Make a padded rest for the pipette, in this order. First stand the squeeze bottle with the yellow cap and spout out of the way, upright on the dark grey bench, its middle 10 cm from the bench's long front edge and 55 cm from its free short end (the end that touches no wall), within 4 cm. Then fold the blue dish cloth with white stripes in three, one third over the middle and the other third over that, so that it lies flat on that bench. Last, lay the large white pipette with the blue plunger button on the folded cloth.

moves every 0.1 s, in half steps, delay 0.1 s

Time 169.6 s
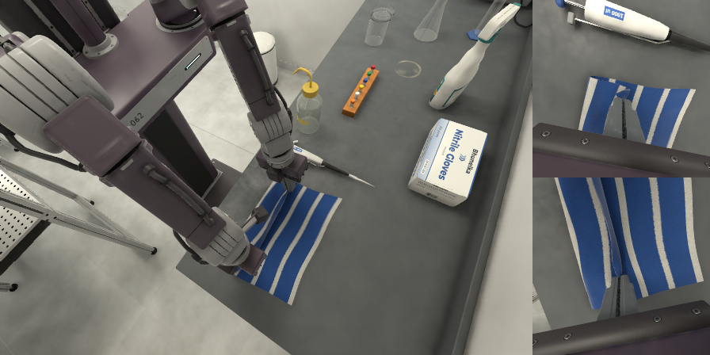C563 R478664273500600501587501452002e444547297 L505664321512599495587487452002e474548361

R507516496 L507514496
hold
L497498503499500498500
hold
R498498501
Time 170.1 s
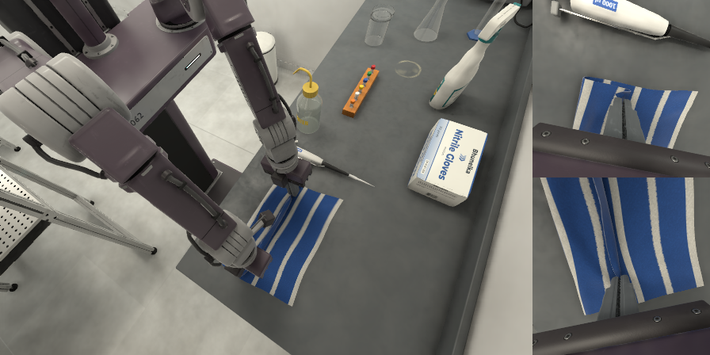C563 R479666273500600500587500451002e445549297 L506666320512599494587486452002e474550360

L500500503
hold
R498498501
hold
R498498501
hold
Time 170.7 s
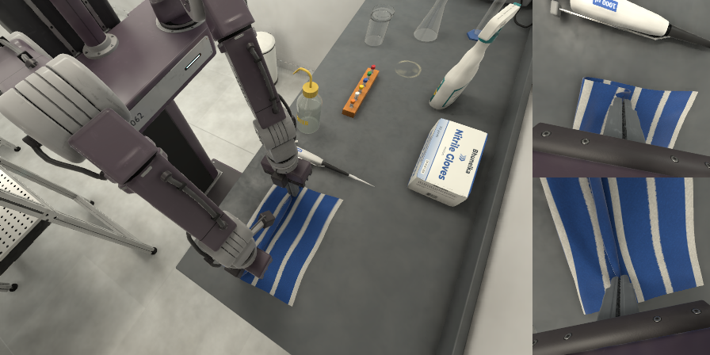C563 R479666272500600500587500451002e445549297 L506666320512599494587486452002e474550360

hold
R501498502500500500510 L501498502500500500510
R503500500500500500514 L503500500500500500514
R503500500 L504500499
R506500498 L506500498
R517498493 L517498493
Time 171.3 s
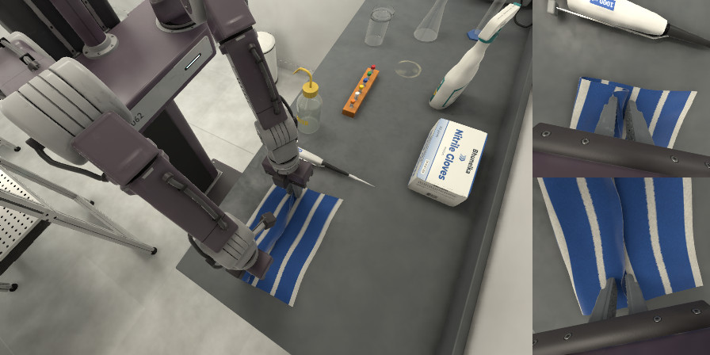C563 R480666271500600500587500451016e445551297 L507666320512599494587486452016e475552360

R531496486 L528498486
R535486482 L534490484
R534476484500498500503 L534480484497500500500
R531468486494490500500 L532470488493496504500
R530468489487482501506 L532466491487490506505
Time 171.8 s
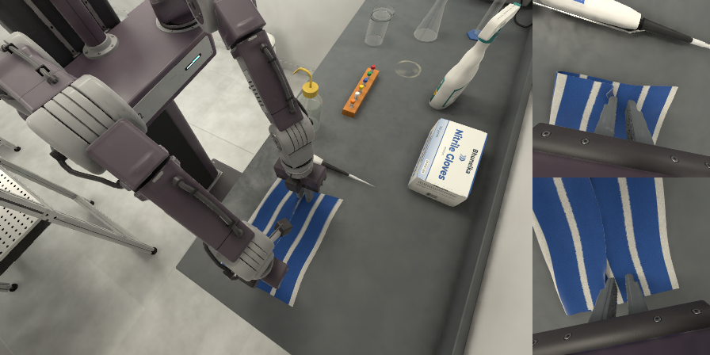C563 R489662267500600499589500454019e447556298 L515663315511599492587487453016e478555362

R530476492481474503500 L530474495482484510500
R529486496480470504503 L529486496478480514508
R527490495480470504500 L530492495475480514500
R529492493480468504504 L530492495475480514503
R529492493479468503500 L530492495476478515500
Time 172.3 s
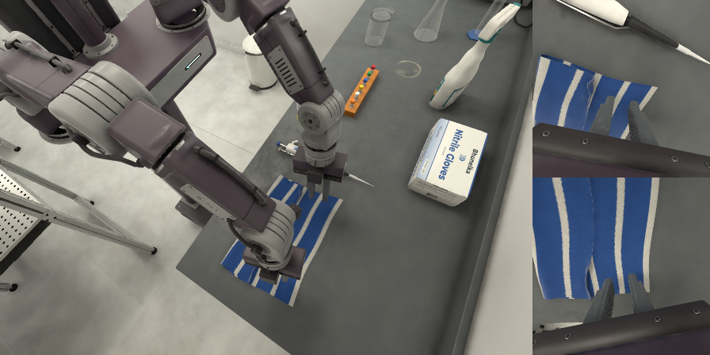C563 R497658264499598481598497480029e451556304 L524659313502597474595490471027e486555368

R529492493479468503503 L530492495475478514500
R529492493480470504500 L529492496475480514500
R527492495481472503500 L527492497477482513504
R521492497486478502500 L521492497481484512500
R516494500489484502500 L516494497485488508500
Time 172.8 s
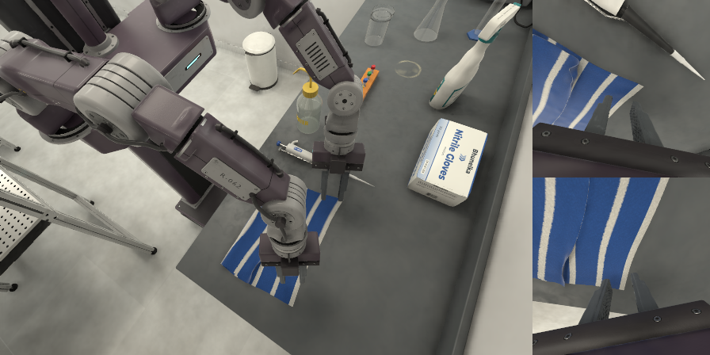C563 R505657263503594465600499506032e453558309 L532657312497589455600498491031e492559375

R507496499493490501500 L507496499493494504500
hold
hold
hold
L498498501
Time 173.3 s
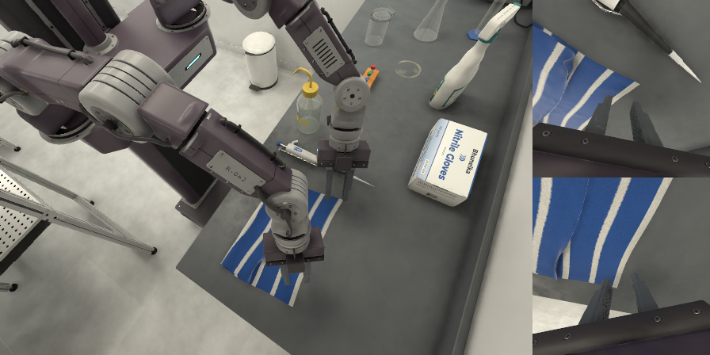C563 R506656262504593463599500511032e454558310 L533657311497588452600500493031e493560376

hold
R496498501
hold
hold
hold
R498518489 L497516487
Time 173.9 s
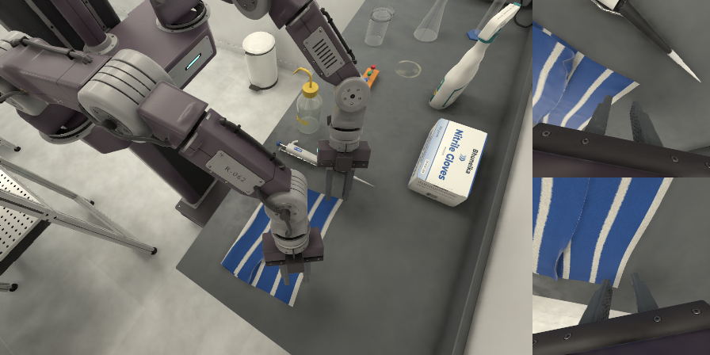C563 R506656262504593463599500511032e454558309 L533657311497588452600500493031e493560376

R499538477 L497536476
R497542476 L496540474
R498534480 L496532480
R499526490 L496524490
R497518500499500498493 L497518500499500498492
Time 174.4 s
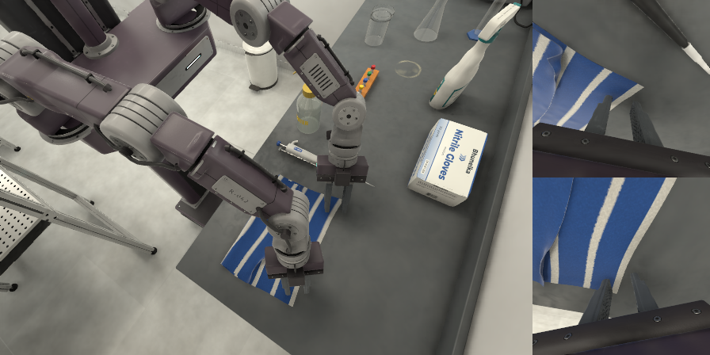C563 R506665257504593463599501511032e453569307 L533665306496588452600500493031e492572374

R493508504 L494508502
R491502502500500500485 L491504505500500500484
R490502501 L490504504
R489502499500500500492 L491504502500500500492
R489502499 L489504502500500500492
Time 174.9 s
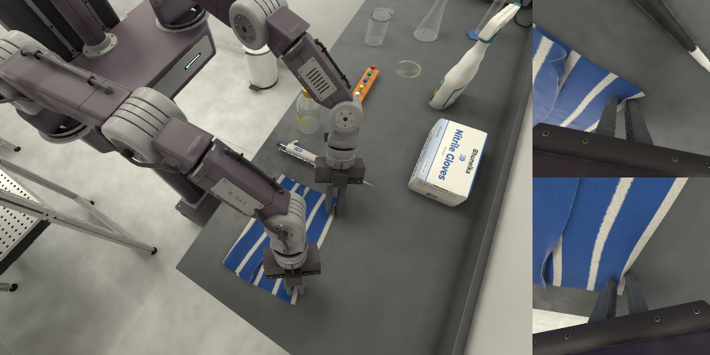C563 R504667257504593463599500511008e453570306 L531666306497587452600500493005e491573373

R489502499500500500495 L489504502500500500495
R487502501 L487504503
R487502498 L488504505
R489502499
L494504502
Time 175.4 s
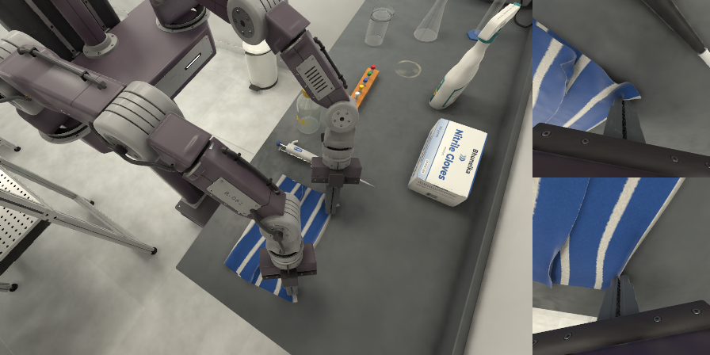C563 R503667257504593463599500511002e453567306 L530666306497587451600500493002e491571373

hold
hold
hold
R488480505503506500500 L488482508504502499500
R480456510507510499500 L480460510509506498500
R469438516509514498500 L471440512513510497500
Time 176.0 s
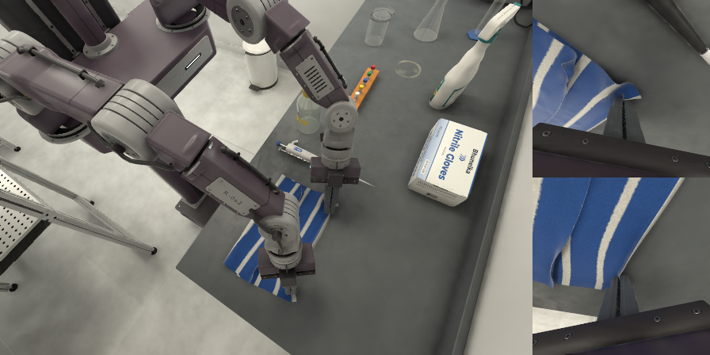C563 R502664258504593464600499508002e452561306 L528664306497588453600499492002e490564372

R462436523510516499500 L462438517513512497500
R456446528513522499500 L455446524517514495500
R450460531517526498500 L450460528522518494500
R442476535519528497500 L444476533524522494500
R437488537521530497500 L438490536527522495500
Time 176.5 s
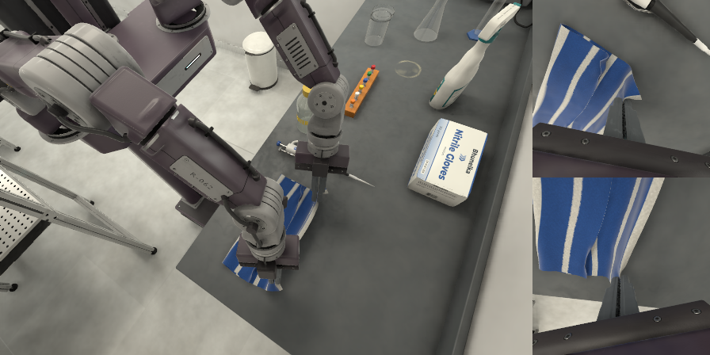C563 R491651264501597474599497490002e447543305 L518651311496594467598497479002e484547369

R436500540521532497500 L438500539527522492500
R441508539520530496500 L442508537526522493500
R445516535517526498500 L448520535522520494500
R451526532514522498500 L452530534519516494500
R458538531513518499500 L458540531516512497500
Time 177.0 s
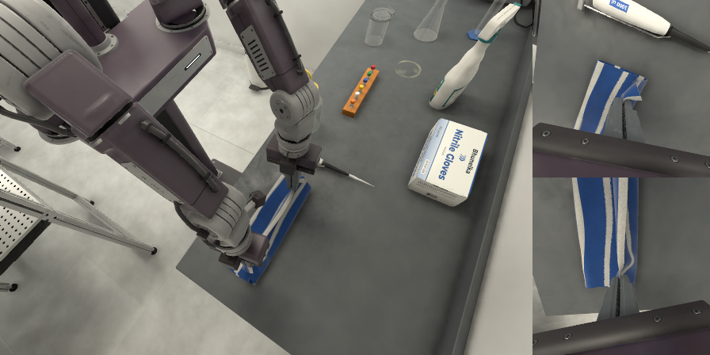C563 R476654273499600491593497464002e442537302 L503654320498599489591498460002e476542365

R461544529510516499500 L464544529513510497500
R467544523509514498500 L471544525510510496500
R473536521509512498500 L476538521509508498500
R483520515504508499500 L486520515506504498500
R494506505
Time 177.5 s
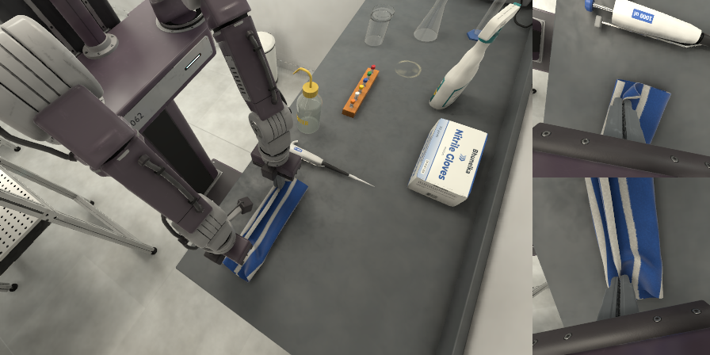C563 R468664279500600500588500453002e442541298 L495664326500600499588500452002e473547361

hold
L500498503
hold
hold
R500498503
hold
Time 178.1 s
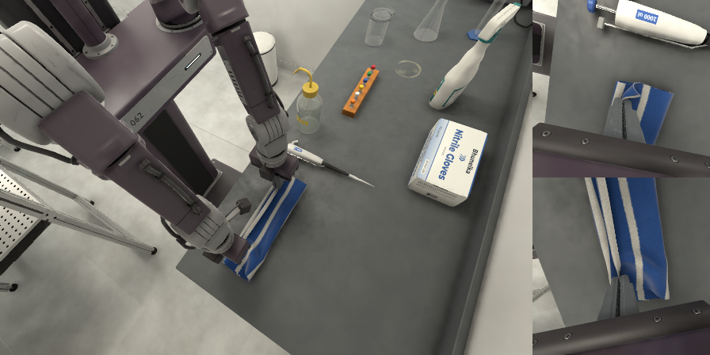C563 R467665279500600500587500451002e442541298 L495665326500600500588500452002e473547361

R501498502
hold
R500498503
hold
R497498503500500500510 L497500503500500500510
R495500504500500500507 L495500504500500500507
R494500505500500500514 L494500505500500500509
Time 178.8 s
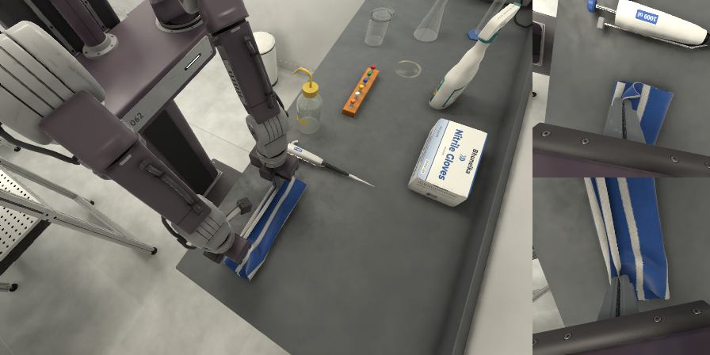C563 R467665279500600500587500451009e442541298 L494665327500600500588500452012e473547361

R494500505 L494498505
R492498507 L488500511
R490498506 L477500520
R488498508 L479500534
R487498509 L490498549
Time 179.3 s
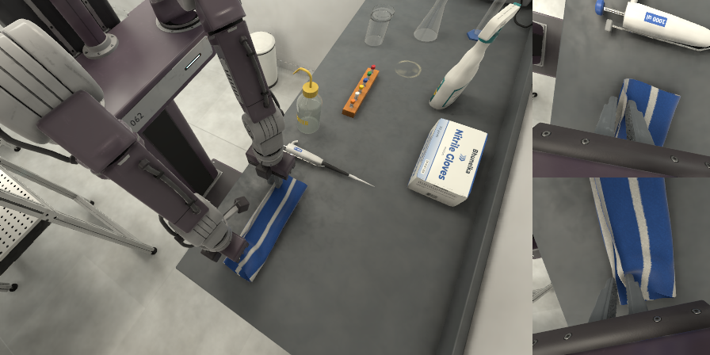C563 R465665280500600500587500452016e442540298 L491666330500600500588500452016e472544361

R485500508 L498486549
R486500505 L502464538500496500500
R483498502 L503458524501486502504
R483498496 L508472515501474502500
R485500492 L514486509501466502507
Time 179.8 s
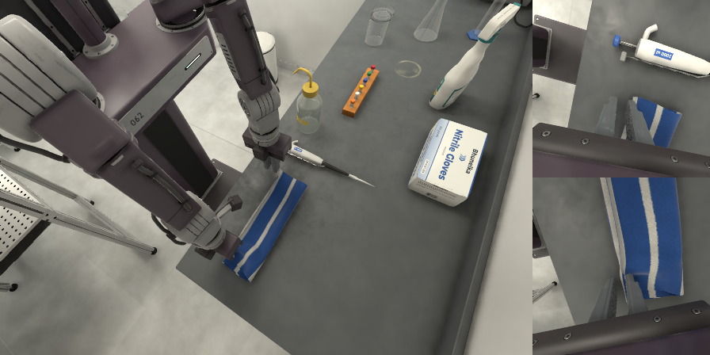C563 R462665281500600500587500451016e441539298 L491660339500600499590499456016e472536365

R485500489 L518492508500464500500
R484498490 L521492508500462500503
R485496492 L521494511500462500500
R485494492 L521494511500464500503
R485490495 L522492510502464499500
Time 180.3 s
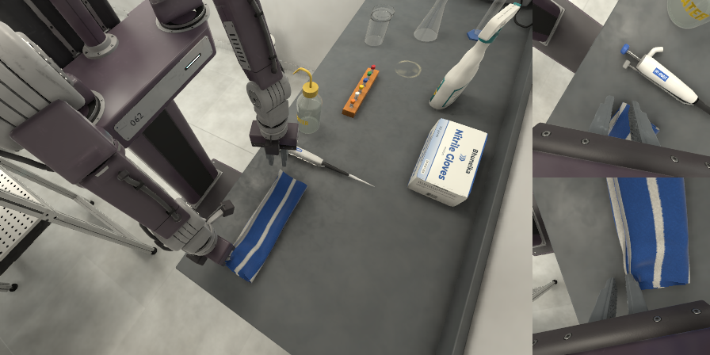C563 R458665278500600500587500451016e438539295 L496657341500600500600500491029e476535368

R487482498 L522492510502464499504
R490476501 L521494511500464500500
R490472504500500500503 L521494511500464500503
R490468501 L522492510500464500500
R490468495500500500505 L522492510500464500503
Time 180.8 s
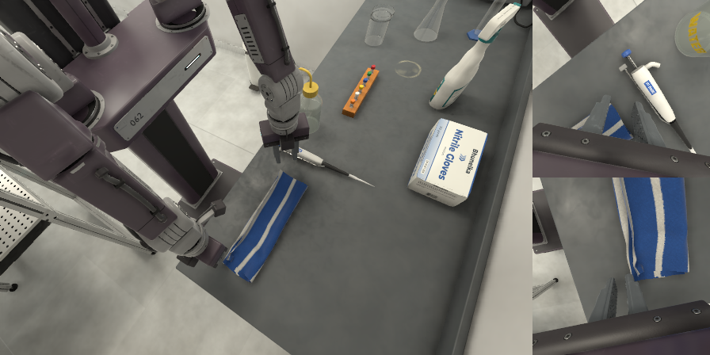C563 R455660277500600500587500451019e435533295 L502656343500600500597500525036e479535371

R489468491 L522494510499464498500
R489468488500500500504 L519494510499464498503
R489468488 L522492510500464500500
R489470488498500501505 L522492510500464500503
R491472487 L521494511500462500500
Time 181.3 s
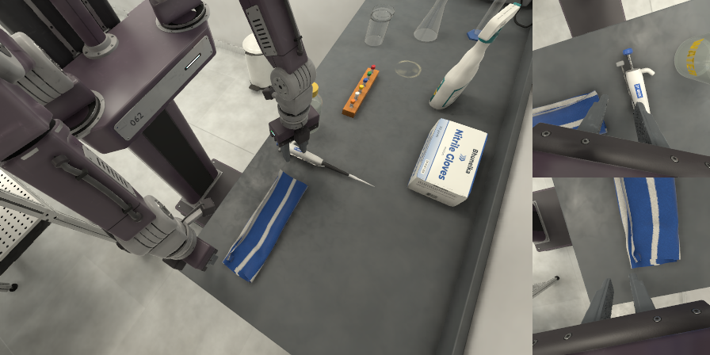C563 R453653274501600500587499451027e431528296 L508654345500600500585500553042e481535373

R492474488500500500503 L521494511500462500503
R491474489 L522494510500464500500
R492478491 L519494510502468499503
R493480492 L515494508502472499500
R495482494501500502505 L512494508500476500500
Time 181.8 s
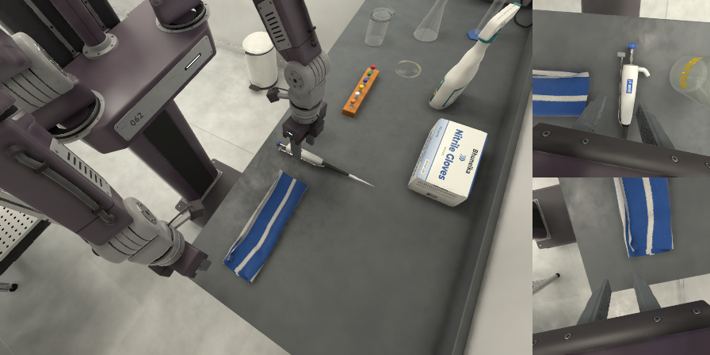C563 R451646271501600500587499452035e427524296 L514653347500600500562500579051e484536375

R493484495 L511496506499482498500
R496488495 L507498505499488498500
R497494500
L500498500500500500500
hold
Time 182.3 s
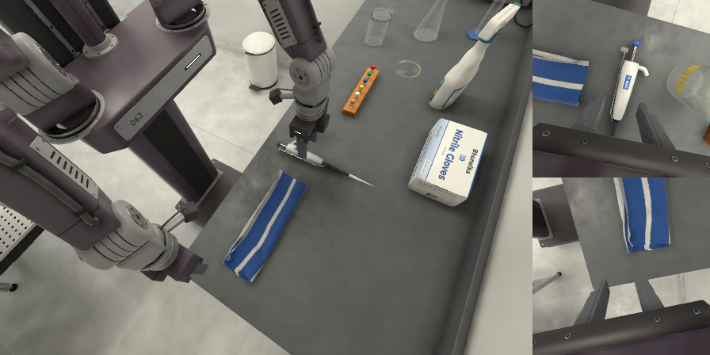C563 R450643269500600501588500452040e425522296 L516653348500600500550500587051e485536376

hold
R521506530506500495495 L498498504
R544512560513500491489
R561516579521500487500
R571516590525500486482
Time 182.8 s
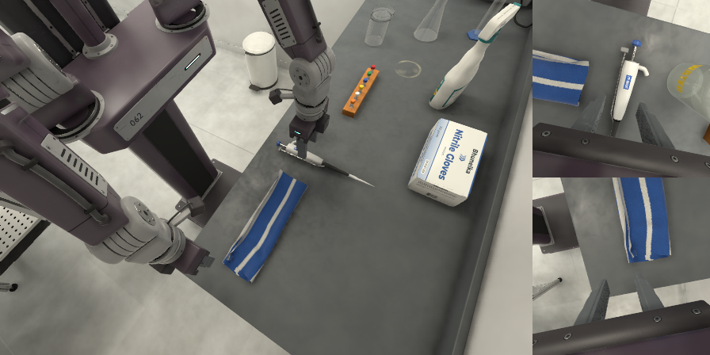C563 R456645277504600507587500452040e429524298 L516652348500600500550500587051e484536376

R575518594526500485500
R575518594528500483476
R575516594528500483500
R575516594528500483493
R573516595528500481500
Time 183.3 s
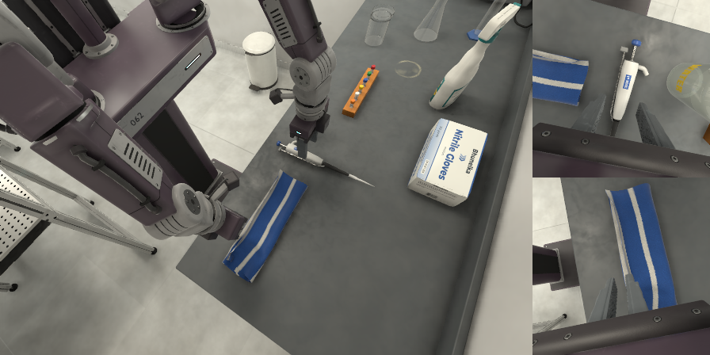C563 R475650301515594530587501452009e439532301 L516652348500600500550500587051e484536376

R572516594528500481500
R573514593528500483500
R574514590528500483491
R559522576524502485500
R540532555518502487500
